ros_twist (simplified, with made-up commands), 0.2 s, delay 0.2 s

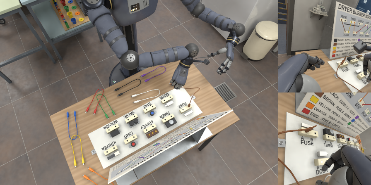R 516 3 82, -24 -17 -96, 74 -67 -7, 12, tips 15 28 124, 15 66 125, 6 43 74, -10 40 66, -21 39 60. L 539 236 139, -15 -79 -59, -96 25 -9, 96, tips 15 12 123, 21 -106 124, 4 -106 125, -13 -107 122, -28 -104 102. Camera 941 -442 1131, -42 20 -89, 51 86 -4

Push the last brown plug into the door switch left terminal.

right_twist: {linear: {x: -0.054, y: 0.010, z: -0.069}, angular: {x: -0.37, y: 0.22, z: -0.25}}
right_gripper: {position: 0.011}
right_thumb: {thumb_x: 0.000, thumb_y: 0.000, thumb_z: 0.000}
right_index: {index_x: 0.000, index_y: 0.000, index_z: 0.000}
right_middle: {middle_x: 0.000, middle_y: 0.000, middle_z: 0.000}
right_ring: {ring_x: 0.000, ring_y: 0.000, ring_z: 0.000}
right_little: {little_x: 0.000, little_y: 0.000, little_z: 0.000}
left_twist: {linear: {x: 0.000, y: 0.000, z: 0.000}, angular: {x: 0.00, y: 0.00, z: 0.00}}
left_gripper: {position: 0.096}
left_thumb: {thumb_x: 0.000, thumb_y: 0.000, thumb_z: 0.000}
left_index: {index_x: 0.000, index_y: 0.000, index_z: 0.000}
left_middle: {middle_x: 0.000, middle_y: 0.000, middle_z: 0.000}
left_ring: {ring_x: 0.000, ring_y: 0.000, ring_z: 0.000}
left_little: {little_x: 0.000, little_y: 0.000, little_z: 0.000}
